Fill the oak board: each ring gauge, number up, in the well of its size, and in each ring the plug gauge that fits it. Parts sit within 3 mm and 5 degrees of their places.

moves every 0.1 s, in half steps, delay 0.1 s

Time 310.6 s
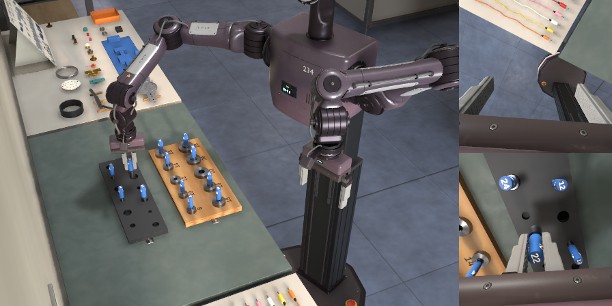C538 R416815632500600500401500484017e450718690 L554739512500600500430500572110e624667539

R604500525
R604500525
R604500525
R604500525
R605498527
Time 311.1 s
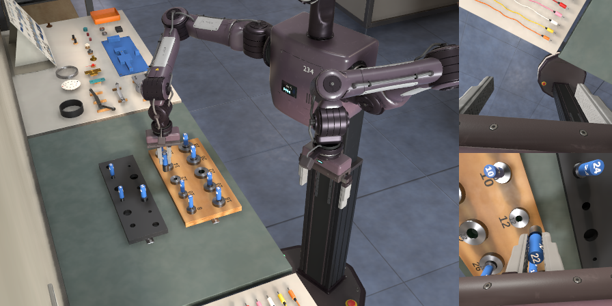C538 R445815639499600500401499484017e456718706 L554739512500600500430500572110e623667539

R600498526
R591500523
R579500519
R558502514
R537506510
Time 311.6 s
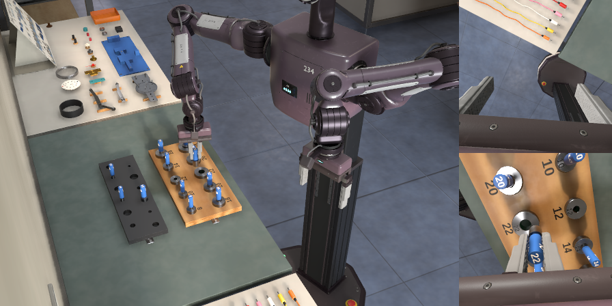C538 R469816645500600500401499484017e460719713 L554739512500600500430500572110e623667539

R519504506
hold
hold
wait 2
R500498500
hold
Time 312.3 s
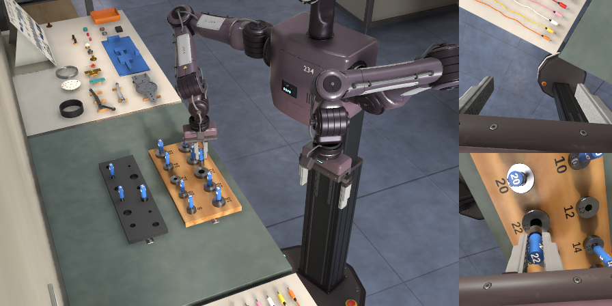C538 R472816646500600500401500484017e460720714 L554739512500600500430500572110e623667539

hold
hold
R502514499
R502528499
R502528499e490500482
R503522501
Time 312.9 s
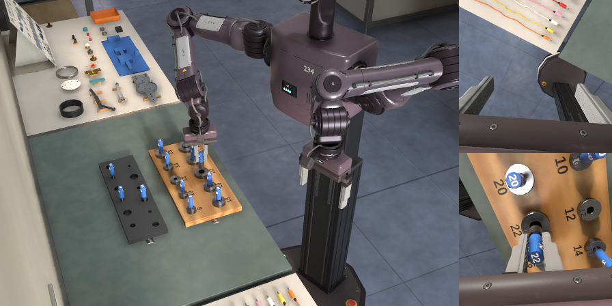C538 R472820646500600500401500484017e459721712 L554739512500600500430500572110e623667539

R501518502
R501516504
R503508501
hold
hold
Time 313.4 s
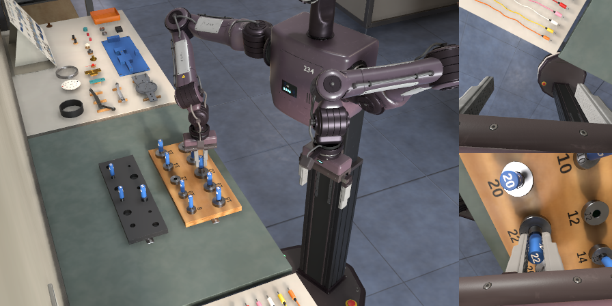C538 R472825646500600500401500484017e458721710 L554739512500600500430500572110e623667539

R501506502
R501516502
R503516501
R503512501500500500519
hold
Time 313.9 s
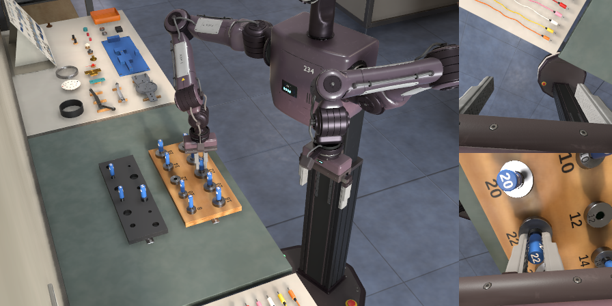C538 R472828646500600500401500484017e457722709 L554739512500600500430500572110e623667539

hold
hold
hold
hold
hold
hold
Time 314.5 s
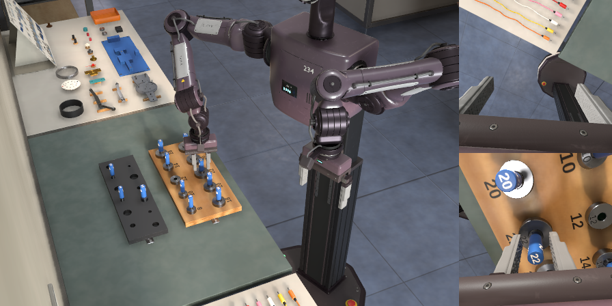C538 R472829646500600500401500484036e457722709 L554739512500600500430500572110e623667539

R501480502
R498458501
R487442494
R471438485
R445458470
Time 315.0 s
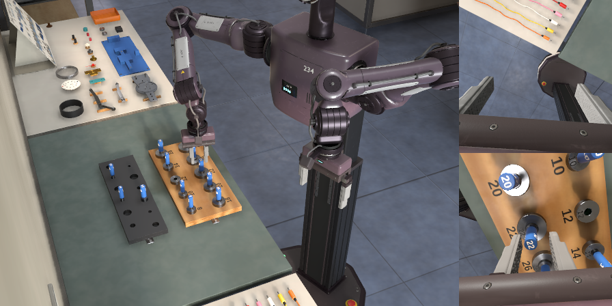C538 R470819645500600500401500484036e459720712 L554739512500600500430500572110e623667539

R420484460
R410496455
R408500456e473490446
R411498457
R413496458
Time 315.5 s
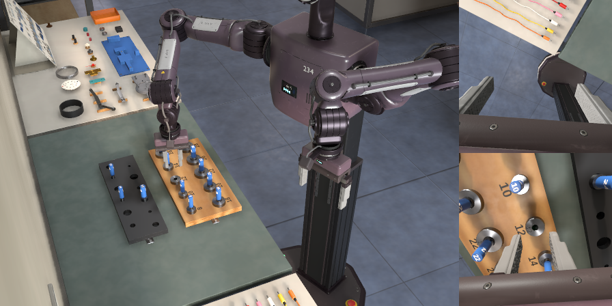C538 R447815633501600500401501484036e454718702 L553739511500600500430500572110e623667539

R415498458
R413498456
R411498457
R413500456
R418498459
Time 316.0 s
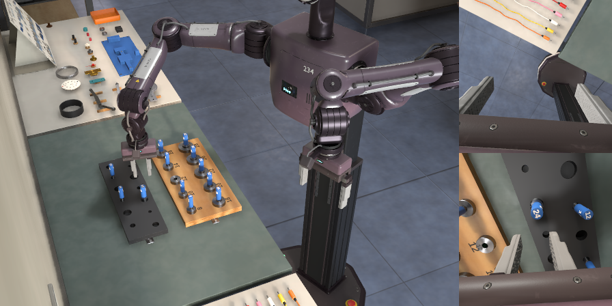C538 R421815621501600500401501484036e449718686 L554739512500600500430500572110e623667539

R429496466e494502424
R447496476e499498437
R465496485
R485498493
R498500501
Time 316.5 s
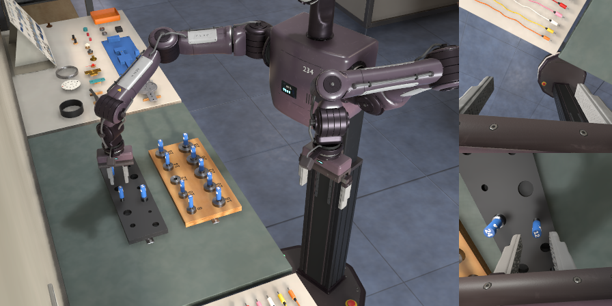C538 R406815613500600500401500484036e448718669 L554739511500600500430500572110e624667539

hold
hold
hold
hold
R503528501500500500497
R503556501
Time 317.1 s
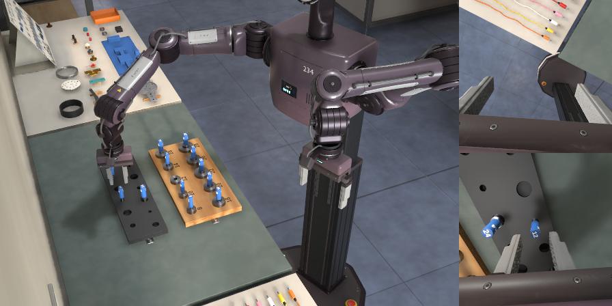C538 R406815613500600500401500484036e448718668 L554739512500600500430500572110e624667539

R503560503
R503548501
R503532501501500502492
R503516501
R503506501
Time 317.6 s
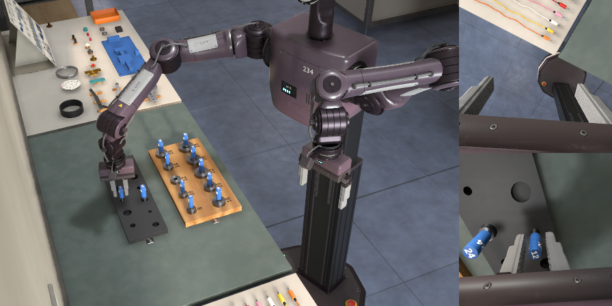C538 R406829613500600500401500484025e449726664 L553739512500600500430500572110e624667539

hold
hold
R503498503498500501475
hold
hold
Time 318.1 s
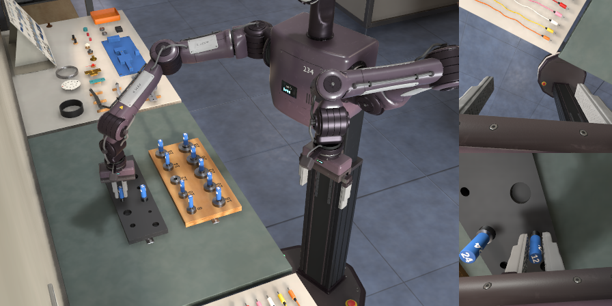C538 R406830613500600500401500484014e449726664 L554739512500600500430500572110e624667539

hold
hold
hold
R503478501
R505454502
R513436508
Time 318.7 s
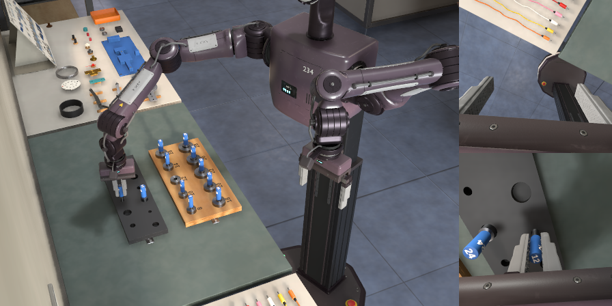C538 R406827613499600500401499483014e448725665 L553739512500600500430500572110e624667539

R531430517
R558452533e497468558
R582480546e501484570
R592494550e506498572
R594498550e511502566
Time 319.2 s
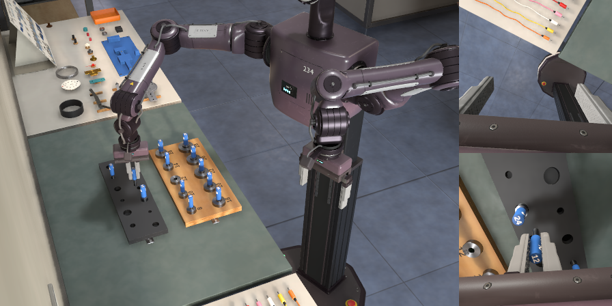C538 R420815621499600500401499484014e448717681 L554739512500600500430500572110e624667539

R591500549e512502559
R589500549
R581500544
R569500535
R552504526
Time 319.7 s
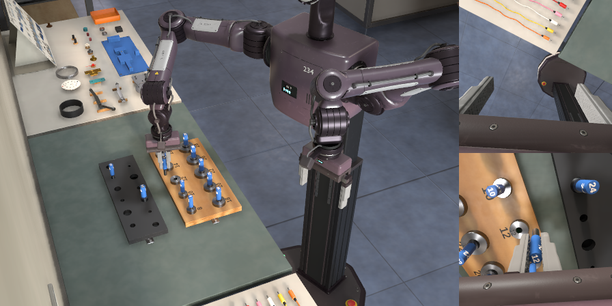C538 R444816634499600500401499484014e453718700 L554739512500600500430500572110e623667539

R534506518
R516504509
hold
R503498501
hold
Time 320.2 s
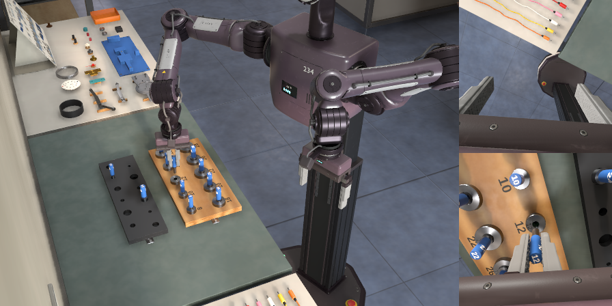C538 R450817637500600500401500484014e455719705 L553739512500600500430500572110e623667539

hold
hold
R502512499
R501526497
R502528499
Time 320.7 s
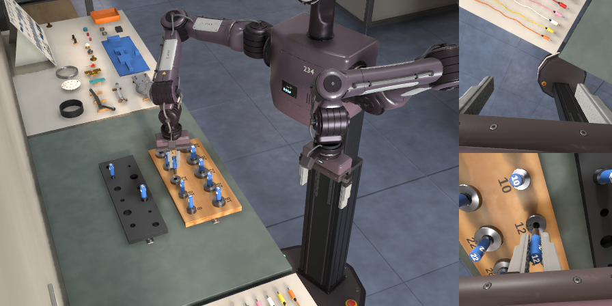C538 R450819637500600500401500484014e455719704 L554739512500600500430500572110e623667539

R500524500
R503518501
R503516503
hold
hold
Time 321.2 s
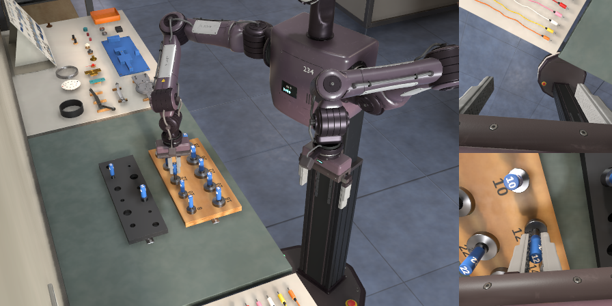C538 R450825637500600500401500483014e454721702 L554739512500600500430500572110e623667539

hold
R503508501
R503516501
R503516501
R501512502500500500522
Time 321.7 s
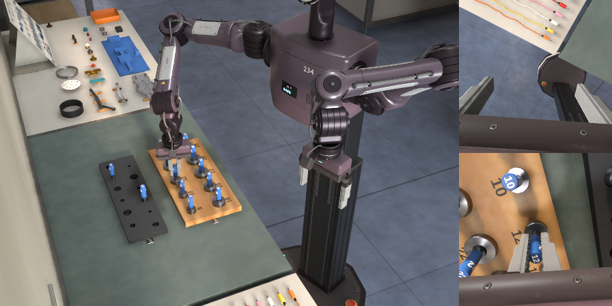C538 R450827637500600500401500484014e454722702 L554739512500600500430500572110e623667539

hold
R503500501
hold
hold
hold
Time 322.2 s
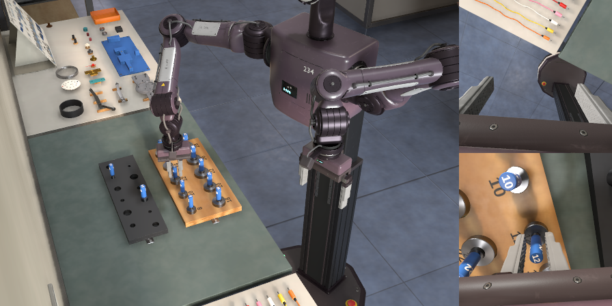C538 R450829637500600500401500484032e454722701 L554739512500600500430500572110e623667539

hold
hold
R503480501e499490496
R503458501500500500524
R500434500
R502418499
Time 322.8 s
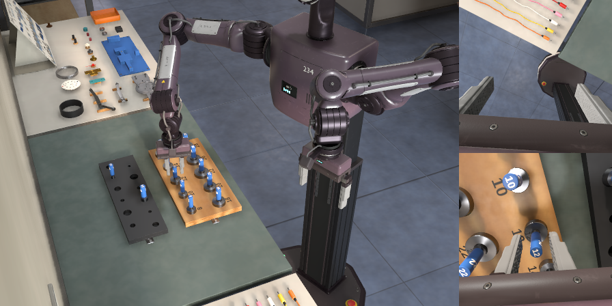C538 R450824636500600500401500484036e454720702 L554739512500600500430500572110e623667539

R499408492
R496408482
R489418462e486468467
R480436443e477456440
R476464430e475454422
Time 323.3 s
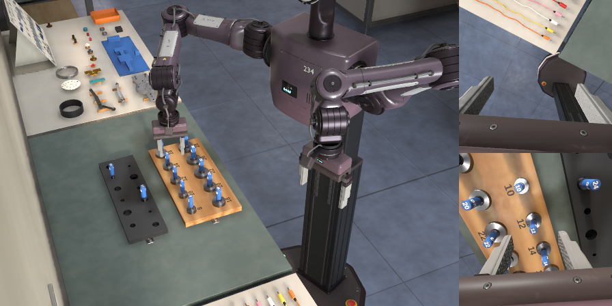C538 R448801632500600499401500484060e454714703 L554739512500600500430500572110e623667539

R476488430e479458416
R481498447e487474433
R488498466
R497498486
hold
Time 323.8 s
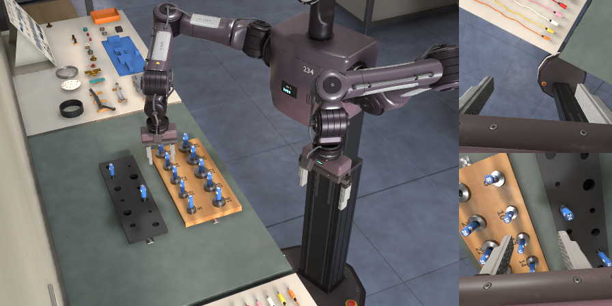C538 R442796616500600500401500484060e450705686 L554739511500600500430500572110e624667539

R501498502
hold
hold
hold
hold
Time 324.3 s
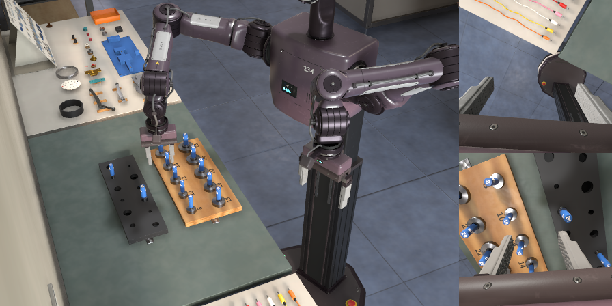C538 R442796615500600500401500484060e450705685 L554739512500600500430500572110e623667539

hold
hold
hold
hold
hold
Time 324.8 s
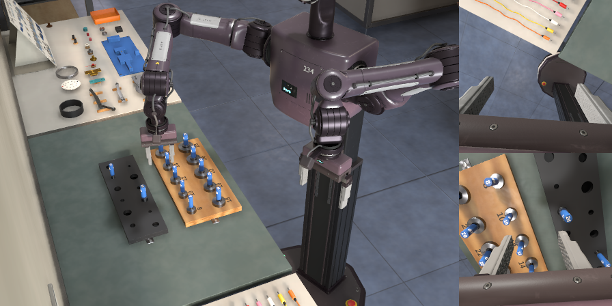C538 R442796615500600500401500484060e450705685 L554739512500600500430500572110e624667539

hold
hold
hold
hold
hold
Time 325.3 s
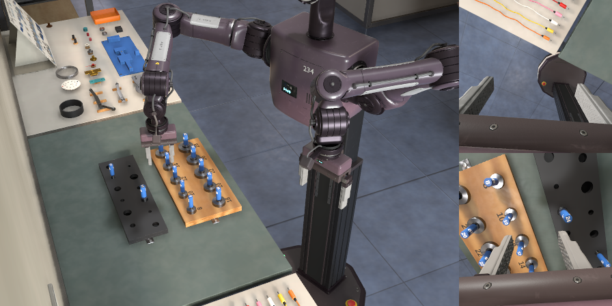C538 R442796615500600500401500484060e450705685 L554739512500600500430500572110e624667539

done
